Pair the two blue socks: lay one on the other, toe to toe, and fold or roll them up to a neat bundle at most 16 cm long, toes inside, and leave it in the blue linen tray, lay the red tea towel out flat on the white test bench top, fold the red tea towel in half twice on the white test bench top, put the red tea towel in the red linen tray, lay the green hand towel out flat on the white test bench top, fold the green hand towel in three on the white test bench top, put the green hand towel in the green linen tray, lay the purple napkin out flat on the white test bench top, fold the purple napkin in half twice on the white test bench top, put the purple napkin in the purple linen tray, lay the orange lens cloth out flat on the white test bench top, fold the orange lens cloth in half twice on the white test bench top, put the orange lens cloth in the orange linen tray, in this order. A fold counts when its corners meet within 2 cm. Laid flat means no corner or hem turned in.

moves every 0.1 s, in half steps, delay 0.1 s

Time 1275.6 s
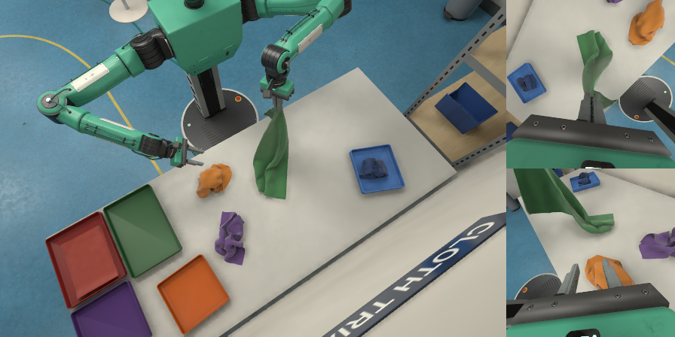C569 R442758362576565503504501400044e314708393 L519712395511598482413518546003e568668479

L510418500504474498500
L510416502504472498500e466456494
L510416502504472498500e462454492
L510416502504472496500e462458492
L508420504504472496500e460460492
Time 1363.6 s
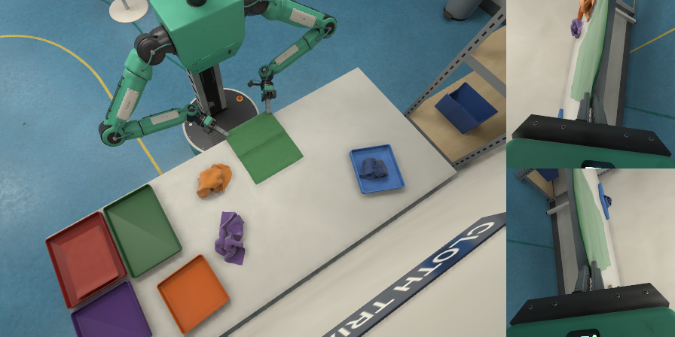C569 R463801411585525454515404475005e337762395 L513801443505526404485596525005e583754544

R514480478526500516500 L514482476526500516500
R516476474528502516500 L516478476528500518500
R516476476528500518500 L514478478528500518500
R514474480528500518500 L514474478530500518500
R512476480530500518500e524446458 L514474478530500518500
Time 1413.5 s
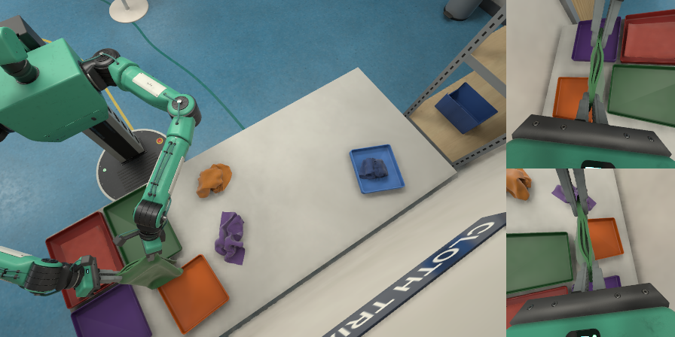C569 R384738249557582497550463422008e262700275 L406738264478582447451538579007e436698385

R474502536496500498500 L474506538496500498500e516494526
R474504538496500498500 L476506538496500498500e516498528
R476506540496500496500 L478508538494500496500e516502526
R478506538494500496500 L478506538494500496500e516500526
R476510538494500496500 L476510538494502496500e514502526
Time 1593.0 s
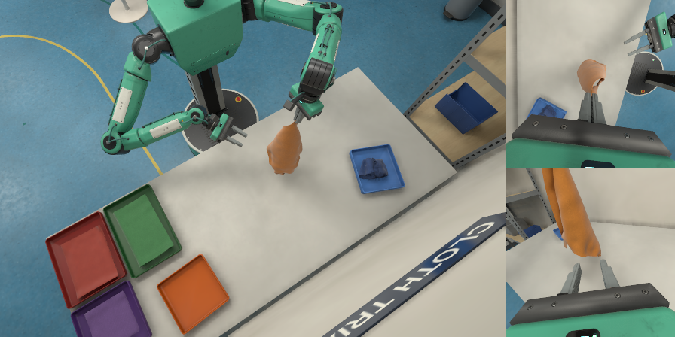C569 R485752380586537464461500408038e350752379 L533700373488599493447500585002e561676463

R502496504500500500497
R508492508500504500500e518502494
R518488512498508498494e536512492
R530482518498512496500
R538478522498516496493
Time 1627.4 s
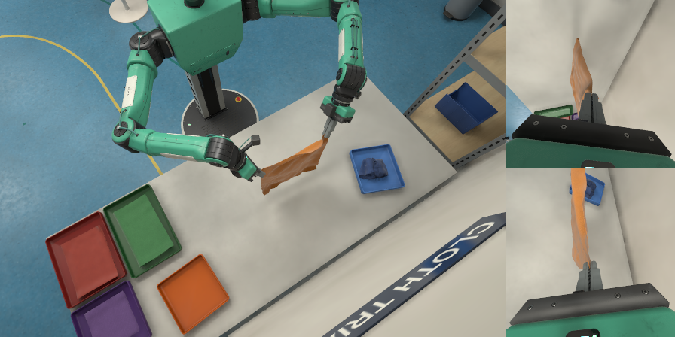C569 R504717331557582498550463421002e389704362 L561717367478582447549463421002e580681489

hold
hold
hold
hold
hold
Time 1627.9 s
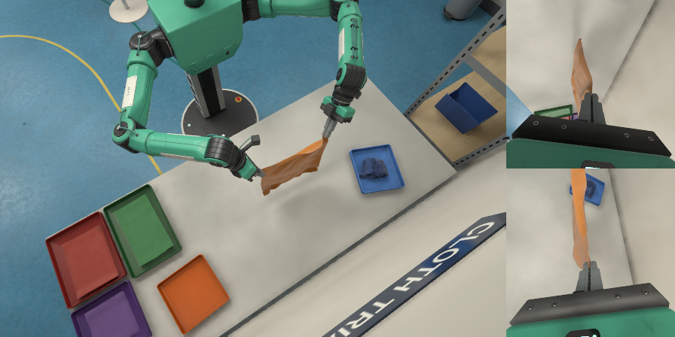C569 R504717331557582498550463421002e389704362 L561717367478582447549463421002e580681489

hold
hold
hold
hold
hold
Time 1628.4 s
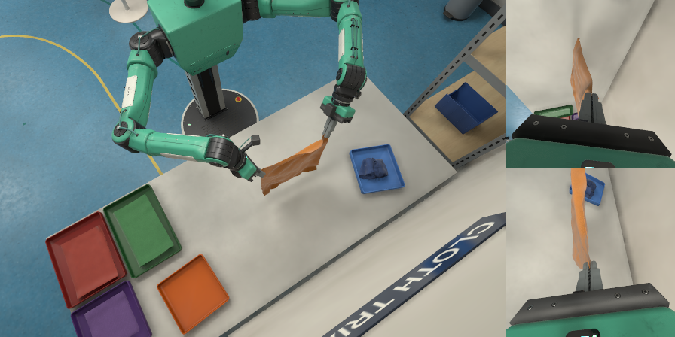C569 R504717331557582498550463421002e389704362 L561717367478582447549463421002e580681489

hold
hold
hold
hold
hold
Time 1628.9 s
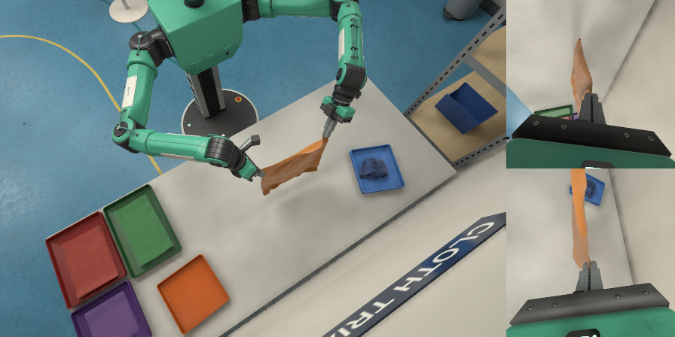C569 R504717331557582498550463421002e389704362 L561717367478582447549463421002e580681489

R500502496496502502500 L502504498500498496500
R502508490492504504500 L506510494500496492500
R504512484488506504500 L512516488500494488500
R506516482486506506500 L516520486500494484500
R504516484486504506500 L514518486500494486500e488492480
R502510488490504504500 L510512490500496488500
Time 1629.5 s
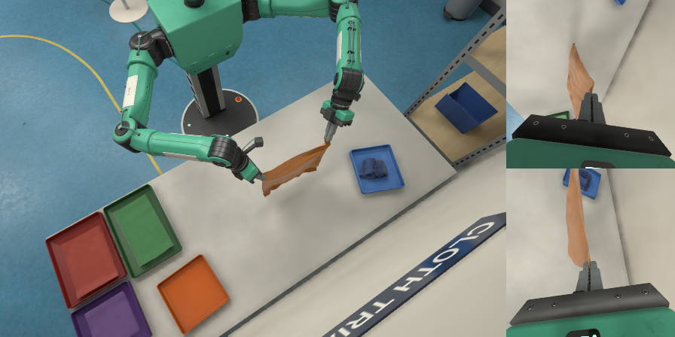C569 R505721327554584489549458423002e391703362 L564721364488584447548458423002e578680486

R500504494
R498500498 L502500502
hold
hold
L500496504
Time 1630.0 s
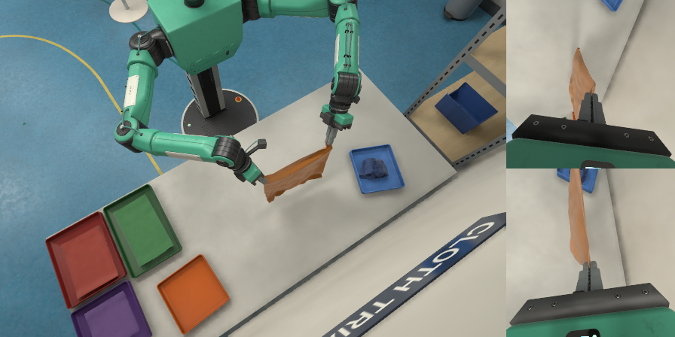C569 R506722325553584485548457424002e392703362 L565723362491584447547456424002e578679485

hold
hold
hold
hold
hold
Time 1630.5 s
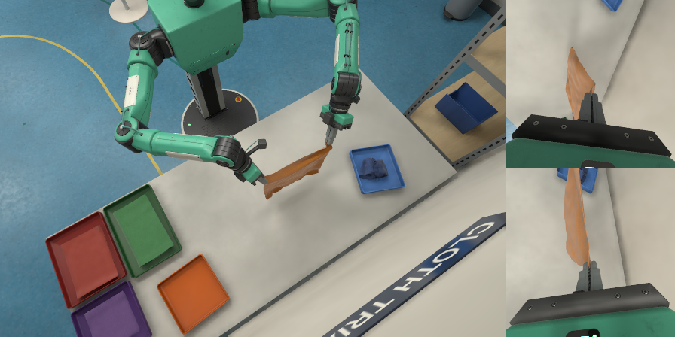C569 R506722325553584485548457424002e392703362 L565723363491584447547456424002e578679485

hold
hold
hold
hold
hold
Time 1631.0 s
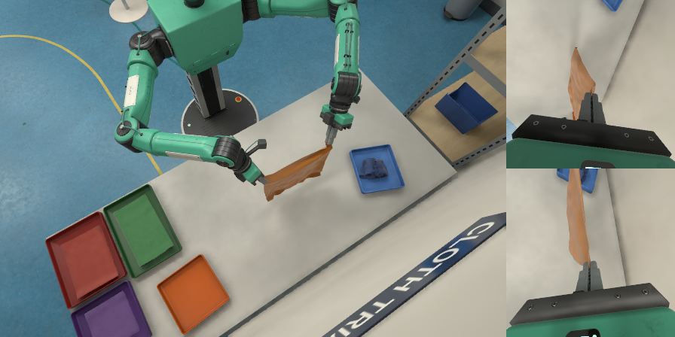C569 R506722325553584485548457424002e392703362 L565723363491584447547456424002e578679485

hold
hold
hold
hold
hold
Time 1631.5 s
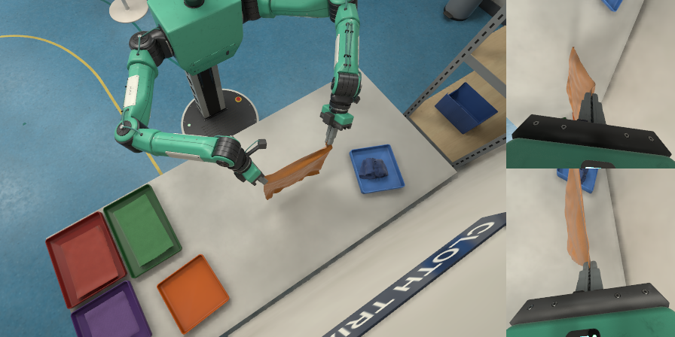C569 R506722325553584485548457424002e392703362 L565723363491584447547456424002e578679485

hold
hold
hold
hold
hold
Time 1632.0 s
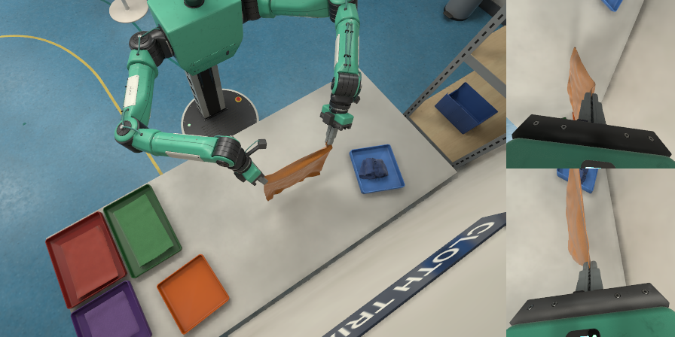C569 R506722325553584485548457424002e392703362 L565723363491584447547456424002e578679485

hold
R492508506496500500500 L496508508498498498500
R490520512 L494522514496498498500
R486534518494502498500 L490534520494500496500
R484544522494502496500 L488544524494500496500
R482548524492500496500 L484548528494500496500
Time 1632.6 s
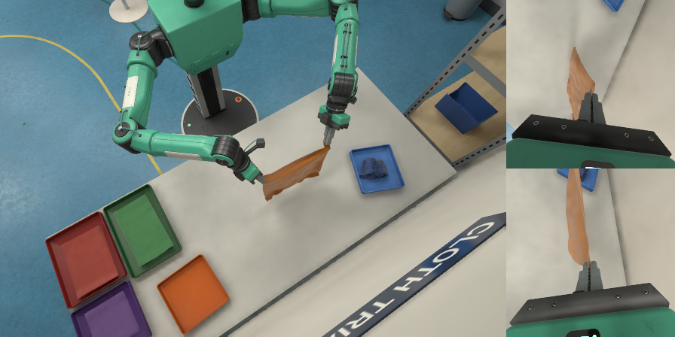C569 R504726327553583483547454425002e388705362 L563727364493583444547454425002e580680488

R482548526492500496500 L482548530494500496500e512510520
R480546530494500496500 L480546532494500496500
R478544532494500496500 L480544534494500496500
R478544534494500496500 L480542534494498496500
R478542534494500496500 L480542534494498496500
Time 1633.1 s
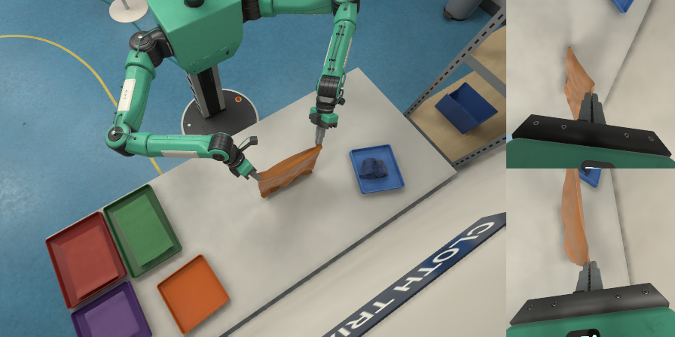C569 R500740335557579477545447428002e377714362 L558741372496579439545447428002e584684496

R478542536494500496500 L478542536494500496500
R478542536494500496500 L478542536494500496500e508510516
R478542536494500496500 L478540536494500496500e506510514
R476540536494500498500 L476538536494500496500
R476538536494500496500 L476540536496500496500
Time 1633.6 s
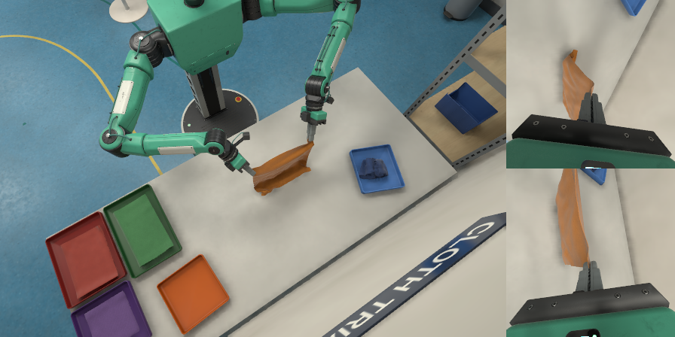C569 R494752344560576473543441431002e368720364 L553752381499576434543441432002e586687502

R476538536494500496500 L478538536494500496500e516552518
R474540536494500496500 L478540538494500496500e520576526
R476540538494500496500 L478540538494500496500e518584528
R476540538494500496500 L478538538492500496500e512584528
R478536536492500496500e478522510 L478536536492500496500e508580528
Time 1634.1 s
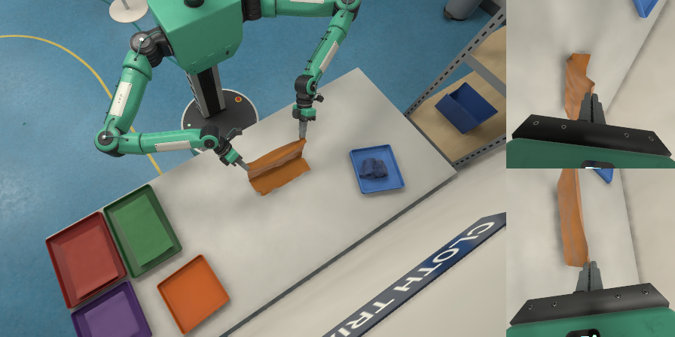C569 R488763354562572469541436434002e360727367 L547763391501572431541436434002e590705509

R476536536492500496500 L478538536494500496500e504584528
R476534536494500496500 L478536536494500496500e500578526
R476538540494500496500e478548518 L478538538492498496500e498578530
R474536538492500496500e476566526 L478536538492498494500e494576532
R474534538492500496500e476572532 L476534540492500494500e490574536
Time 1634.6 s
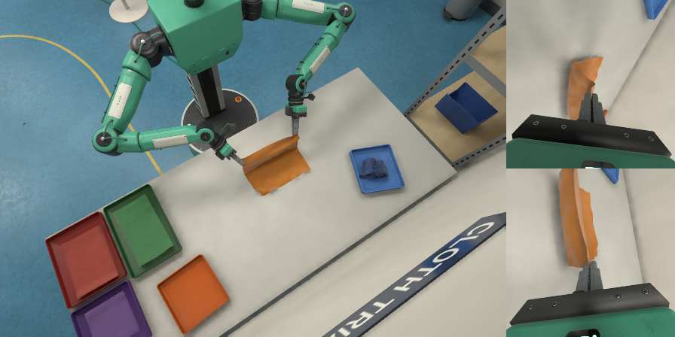C569 R482773364565567465538431439002e353737372 L541774400504567426539431439002e591725518

R474534540492500496500e476574536 L474534542492500496500e488574538
R476534540492500496500e476572540 L476534542494500496500e484572540
R474534538492500496500e474572546 L476534540494500494500e480570540
R474532538492500494500e472570552 L476532540492500494500e476570542
R474530538492500494500e474570556 L476532540492498496500e474566542
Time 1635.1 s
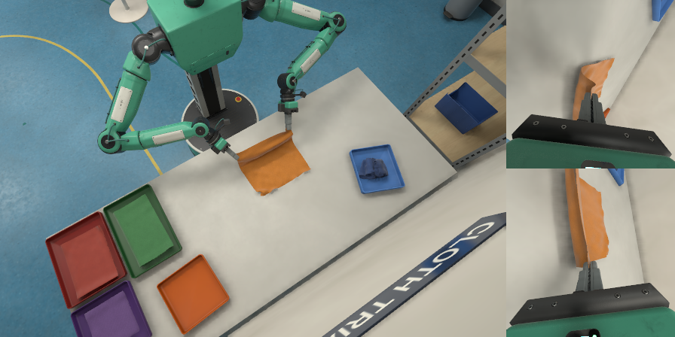C569 R476782373567563461536426443002e347752380 L535782410506563423536426443002e587741526

R482522532e482578564 L480524532494498496500e478550534
R490514524496500498500e496598582 L486516522e484534522
R494510518496500498500e508624614 L490512514496500498500e488524518
R492510516496502496500e526642648 L490510514496500498500e488524518
R488510514496502498500e544638674 L488510516e486524518
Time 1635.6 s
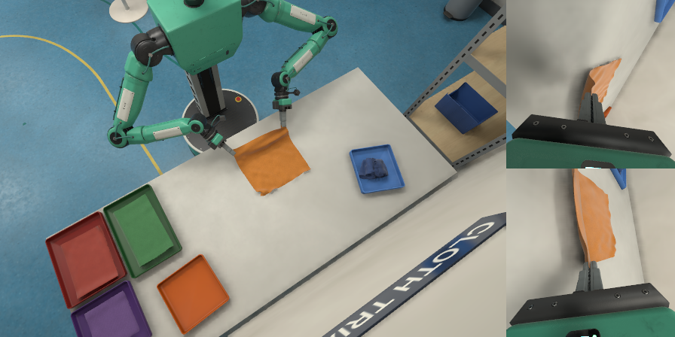C569 R472787380570559460535423447002e343776401 L531788417508559420534423446002e582753535

R488510516494502498500e572628698 L488510518496500498500e484526520
R486512518e598608716 L488512520e484526522
R486514518496504498500e618580716 L488510520496500498500e482526524
R486512520e614544684 L486510520496500496500e482526524
R484514524496502498500e588516652 L484514524e478530530
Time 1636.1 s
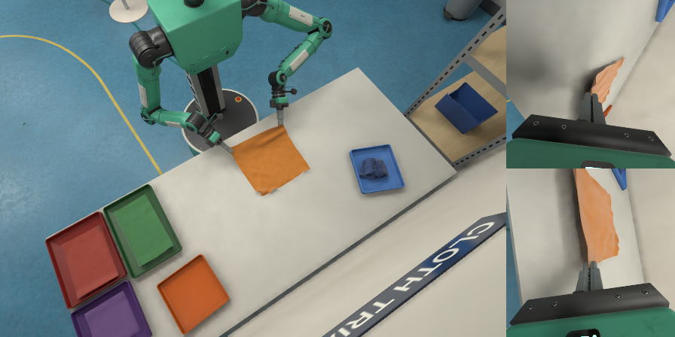C569 R468791385570556457532421448002e368808462 L527792422509556418532420449002e577761542

R478520532494500498500e538498620 L480518532496500496500e466538544
R472522540492500496500e488486592 L474522542494500496500e456544558
R470520544492502496500e458480576 L470522546492498496500e448546566
R472518542494502496500e454478562 L472520544494498496500e446540562
R478514534496500496500e462480546 L478514534496498496500e452532552
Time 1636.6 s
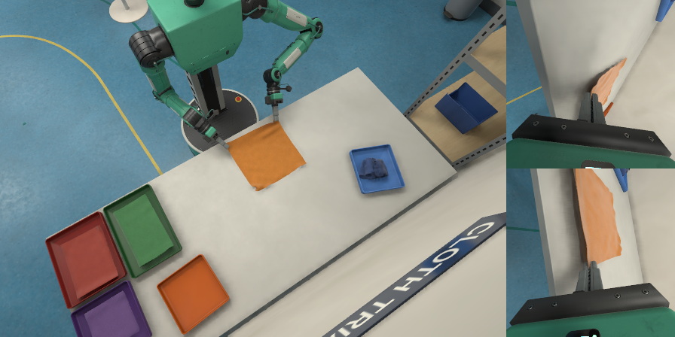C569 R462797395571553454530417453002e366804487 L521797432510552415530417453002e566771557

R484508522 L486508522e464522536
R492502510 L492504510e480512518
Le494504506
hold
hold
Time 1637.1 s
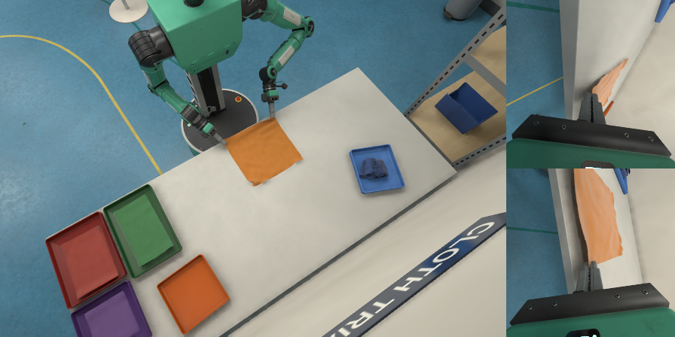C569 R460799399572551453529416454002e363802491 L519799436512551415529416454002e561774562

hold
R498496500498500500514 L500494500500500500515e496504502
R500494498500500500521 L500492498500500500521e492508504
R502492496 L500490498e490510504
R500490496500500500503 L500492498500500500504e490510504
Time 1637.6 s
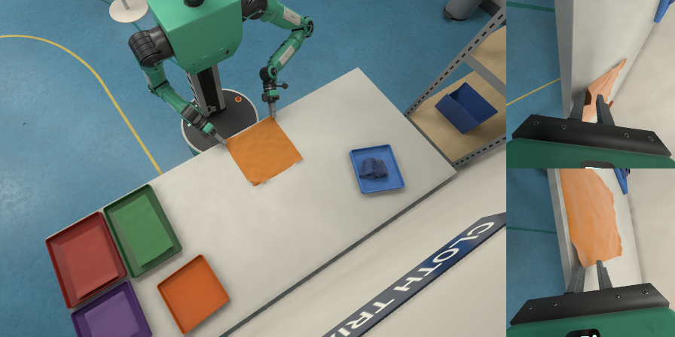C569 R460798398572551453529416454023e364803490 L519798435511551415529416454023e559775562

R492488502 L498488506e490506510
R486486508 L496484514e490500518
R480484514 L494484522e490498524
R474482514504500500500 L498482526502502502500e498488524
R468484506508496500500 L508482530504506506500e512468532
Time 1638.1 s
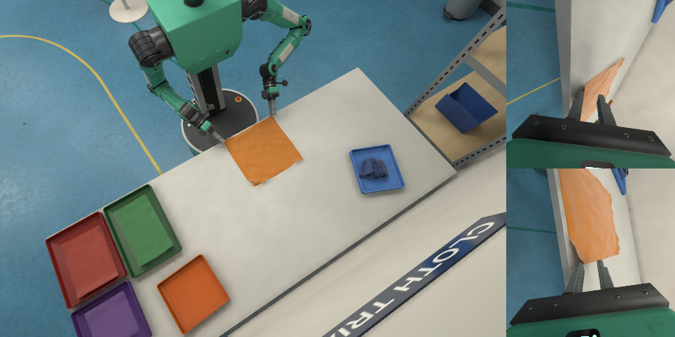C569 R456794400572552454529417453026e361802490 L519795439511552415530417453026e557775567

R462484496512490500504 L520480530506508510504e528442538
R456480482516488502500e462504432 L532476532508510514500e554408532
R454472470522490504500e474510410 L540470530512512518500
R460468462524492508500e488514390 L546468526516508518500
R468468462524494510500e498508388 L544468518516504514500
